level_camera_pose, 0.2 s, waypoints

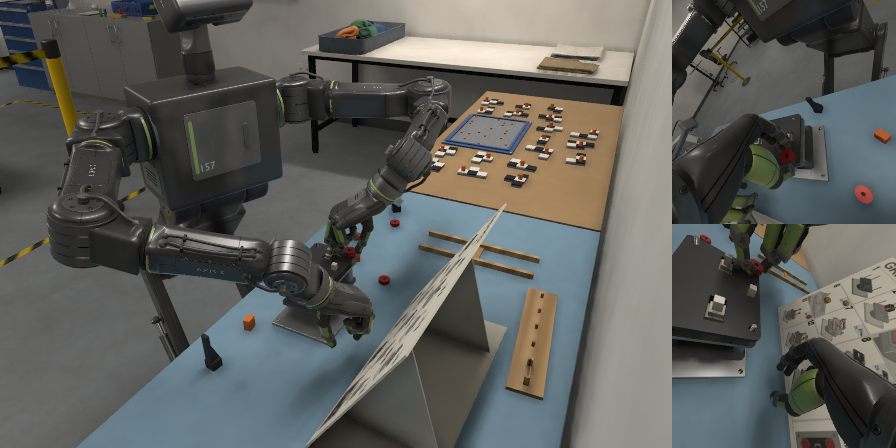R 3 615 677, 0 100 0, 85 0 52, 31, tips 15 24 125, 24 70 125, 6 69 125, -10 40 66, -21 39 59. L 18 542 849, 0 100 -1, 100 0 -2, 16, tips 18 -31 124, 24 -64 126, 6 -62 125, -10 -43 56, -22 -42 51. Base. Camera 673, -1 50 87, 100 2 0
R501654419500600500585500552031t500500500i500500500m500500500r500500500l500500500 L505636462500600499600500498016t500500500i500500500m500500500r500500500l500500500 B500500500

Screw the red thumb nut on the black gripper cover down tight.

L505636462500600500600500498018t501502500i500498500m500498500r500501500
